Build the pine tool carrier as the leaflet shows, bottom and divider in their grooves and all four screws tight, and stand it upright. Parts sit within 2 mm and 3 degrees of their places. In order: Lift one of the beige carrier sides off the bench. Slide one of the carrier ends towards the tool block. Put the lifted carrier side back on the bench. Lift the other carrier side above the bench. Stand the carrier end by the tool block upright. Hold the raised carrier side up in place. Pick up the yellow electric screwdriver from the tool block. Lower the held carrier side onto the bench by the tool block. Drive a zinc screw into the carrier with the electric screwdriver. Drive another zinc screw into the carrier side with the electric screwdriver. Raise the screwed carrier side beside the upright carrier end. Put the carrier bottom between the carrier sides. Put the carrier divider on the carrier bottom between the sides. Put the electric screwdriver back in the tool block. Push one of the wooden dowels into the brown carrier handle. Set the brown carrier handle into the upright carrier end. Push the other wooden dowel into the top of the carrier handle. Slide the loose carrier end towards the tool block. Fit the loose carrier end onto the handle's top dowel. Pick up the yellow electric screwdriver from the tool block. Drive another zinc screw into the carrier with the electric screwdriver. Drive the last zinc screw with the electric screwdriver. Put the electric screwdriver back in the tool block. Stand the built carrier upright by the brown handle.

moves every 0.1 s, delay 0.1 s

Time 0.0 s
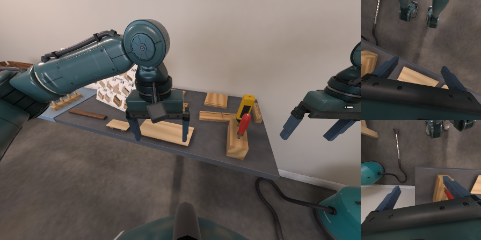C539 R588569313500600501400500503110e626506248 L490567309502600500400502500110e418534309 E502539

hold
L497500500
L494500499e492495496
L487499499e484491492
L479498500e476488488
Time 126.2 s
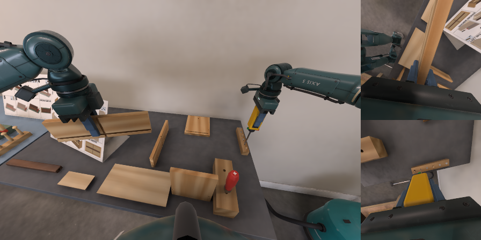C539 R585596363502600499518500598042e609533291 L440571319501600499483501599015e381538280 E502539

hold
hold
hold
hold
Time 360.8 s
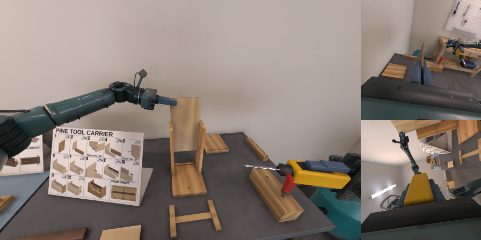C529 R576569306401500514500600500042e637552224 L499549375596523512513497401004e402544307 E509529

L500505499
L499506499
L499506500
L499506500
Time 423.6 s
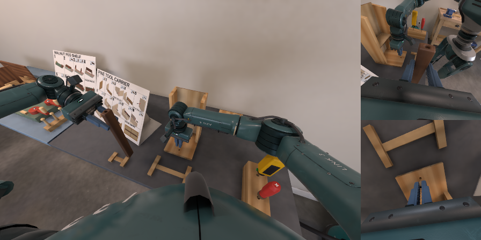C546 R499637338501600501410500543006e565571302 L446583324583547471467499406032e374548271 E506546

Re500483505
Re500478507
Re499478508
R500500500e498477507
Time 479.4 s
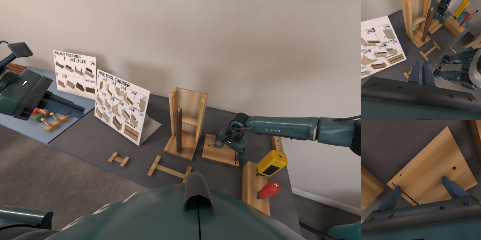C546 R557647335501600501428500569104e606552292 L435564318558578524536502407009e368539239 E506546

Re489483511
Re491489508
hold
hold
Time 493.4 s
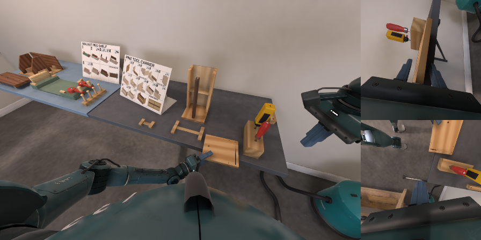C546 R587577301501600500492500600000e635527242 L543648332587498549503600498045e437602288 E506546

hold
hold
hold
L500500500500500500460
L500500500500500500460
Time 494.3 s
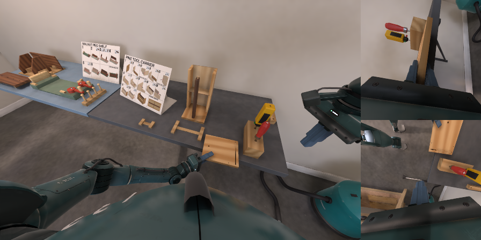C546 R587577301501600500492500600000e635527242 L544648333587499549503600498015e438602288 E506546

hold
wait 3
L500498499
L500495499
L501490500501500500500
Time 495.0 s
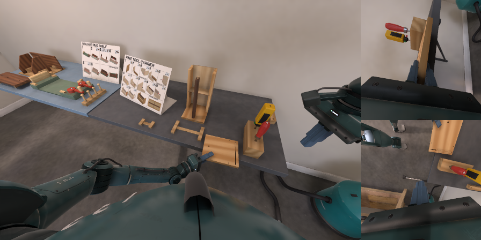C546 R587578301501600500492500600000e635527242 L544648333587499549502600497015e437602288 E506546

L500484500e492495504
L497476500502500500500
L495470500503500501500
L491465500505500501500
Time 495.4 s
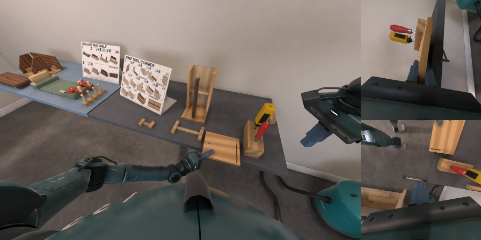C546 R587578301501600500492500600000e635527242 L543639333587500549500600500015e430600289 E506546

L488462499507500502500
L486463499509501503500
L486466498511501504500e476492498
L488470498513500505500
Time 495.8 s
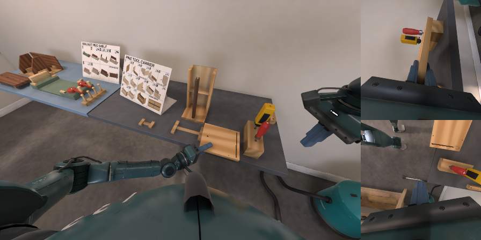C546 R587578301501600500492500600000e635527242 L537624332588499548495599512015e419598287 E506546

L491473499514501506500
L493479499515501507500
L493482500516501507500
L494484500517501507500e490492503
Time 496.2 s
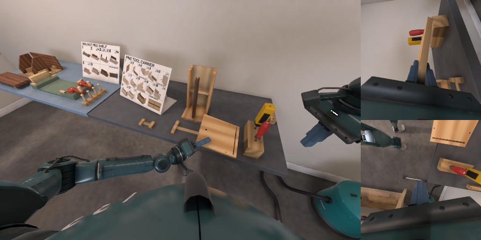C546 R587577301501600500492500600000e635527242 L533615332589498546485593533015e413596286 E506546

L494483500517501508500
L494483500517501508500
L493482501517502507500
L494482501517502507500
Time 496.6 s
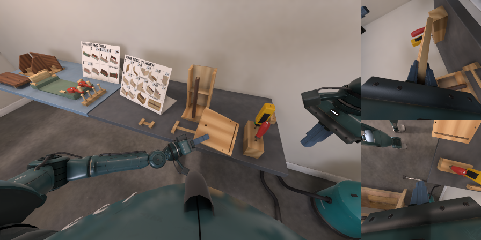C546 R587577301501600500492500600000e635527242 L531608332590497544475580555015e409592288 E506546

L494483501516501508500e491486508
L494483501516501507500
L494483501517501507500
L495484499517501507500
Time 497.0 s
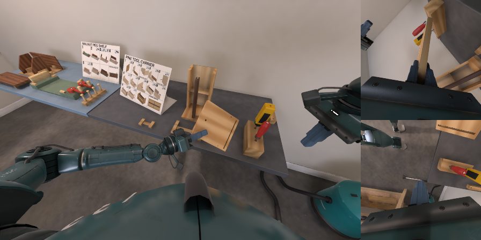C546 R587577301501600500492500600000e635527242 L528601332591498541468560573015e405586291 E506546

L494485500517501508500
L495487500516502508500
L496486501517502507500
L496487500517501506500
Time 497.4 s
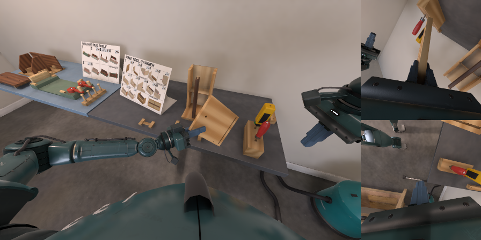C546 R587577301501600500492500600000e635527242 L525595333592499539464536586015e402579293 E506546

L496487500517501506500
L497488501517501506500
L498488502517501506500
L498487501517501506500
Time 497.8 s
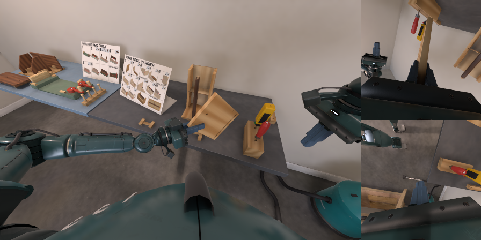C546 R587577301501600500492500600000e635527242 L524590333593498537463510592015e400574295 E506546

L497487500517501506500
L496487500517501506500
L497487501517501507500
L498487501517502507500
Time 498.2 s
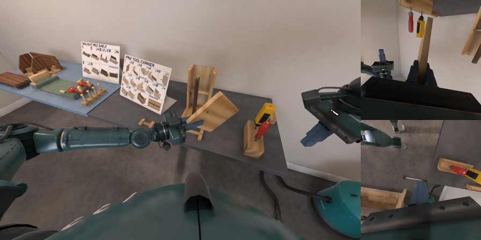C546 R587577301501600500492500600000e635527242 L522585334594499535465483592015e398568297 E506546

L497488502517502506500
L497489502517501506500
L497488501517501506500
L497488502517501506500
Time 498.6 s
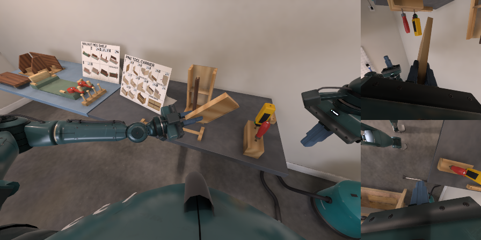C546 R587577301501600500492500600000e635527242 L521580335594500533470457585015e397563298 E506546

L497489502517501506500
L498490502517500506500
L498490501517500505500
L499490500518500505500
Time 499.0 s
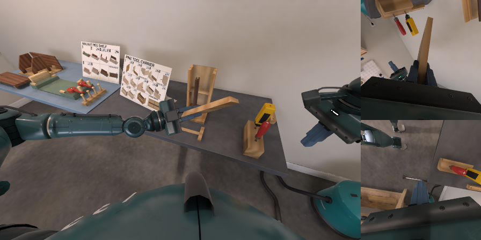C546 R587577301501600500492500600000e635527242 L520576336595501532476434571015e396558299 E506546

L499491500518500506500
L499490501517500506500
L499490501517500505500
L500491501517500505500e501485504
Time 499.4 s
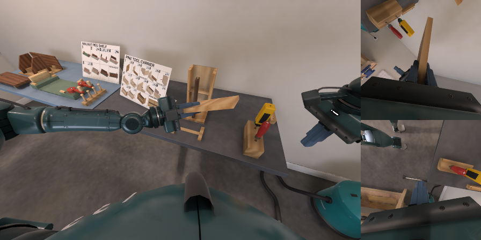C546 R587577301501600500492500600000e635527242 L519572336595501532483416552015e395553300 E506546

L499491502517500506500
L499491502518500506500
L499491502518500505500
L499491501517500505500
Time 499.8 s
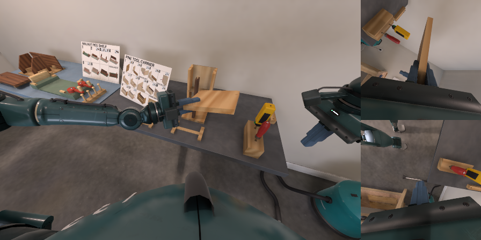C546 R587577301501600500492500600000e635527242 L519568337595501533491404528015e396547301 E506546

L499492501516500506500
L499492501514500505500
L500494500511500503500
L500496500508500502500
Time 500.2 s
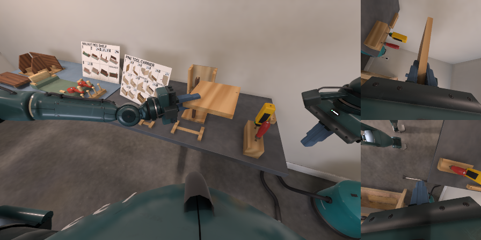C546 R587577301501600500492500600000e635527242 L518565338594502533499400508015e395542301 E506546

L500497500505500501500
hold
hold
hold
B503500500
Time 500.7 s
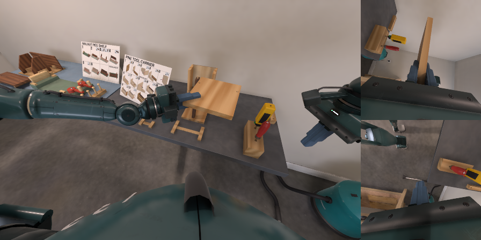C546 R587577301501600500492500600000e635527242 L518564338594502533500400503015e396542301 E506546

B511499502
B523498505
B536497507
B547496508
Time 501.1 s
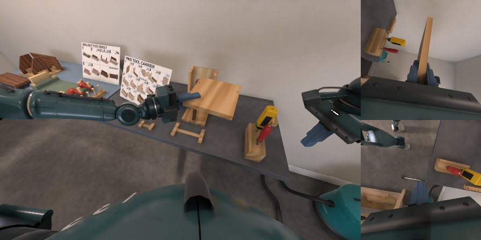C546 R587577301502600500492500600000e635527243 L518564338594501533500400503015e396542302 E506546

B555496510
B560495511
B564495512
B565495512
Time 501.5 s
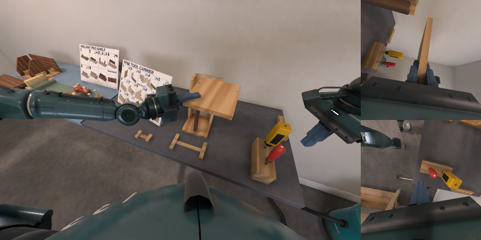C546 R587577301501600500492500600000e635527243 L518564338594501533500400503015e396542301 E506546

L500500500 B563496512
B559496511
B553496510
B545496508
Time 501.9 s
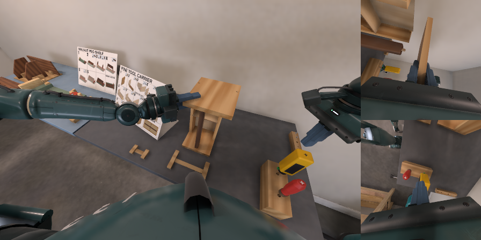C546 R587577301501600500492500600000e635527242 L518565338594502533500400504015e396542301 E506546

B535497506
B523498504
B510499502
hold
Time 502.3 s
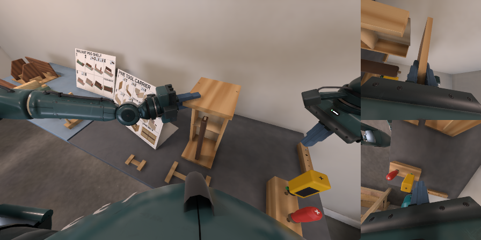C546 R587577301501600500492500600000e635527242 L518565338594502533500400504015e395542300 E506546

hold
hold
hold
hold
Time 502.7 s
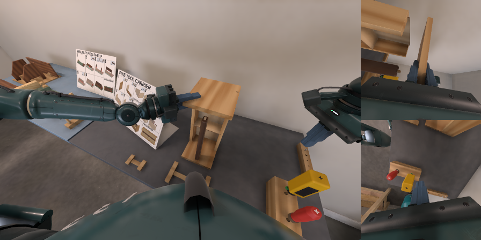C546 R587577301501600500492500600000e635527242 L518565338594502533500400504015e395542301 E506546

hold
L500501499
L499503500
L499505501
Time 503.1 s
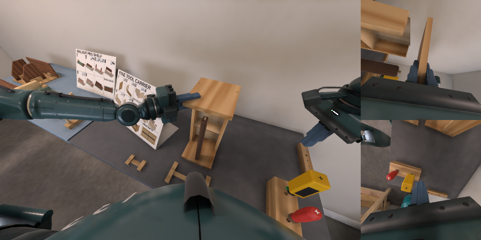C546 R587577301501600500492500600000e635527242 L518565338594502533500400504015e395542301 E506546

L499507501
L499510500
L499511500
L499511500
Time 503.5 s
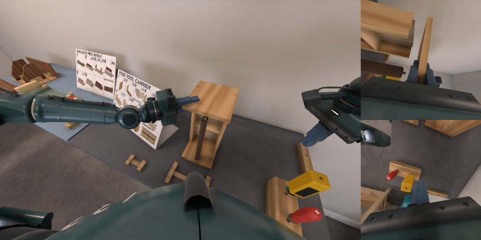C546 R587577301501600500492500600000e635527242 L517569338594501533500400504015e395545301 E506546

L500510500
L500509500
L500506500
L500504500
